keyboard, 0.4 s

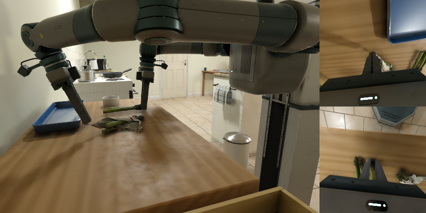R -79 214 861, -12 99 -4, 23 -1 -97, 17. L -235 178 567, 33 94 10, -30 0 95, 2. Base. Camera 235, 0 24 97, 100 2 0

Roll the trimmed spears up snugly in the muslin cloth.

R> f2 w1 x2
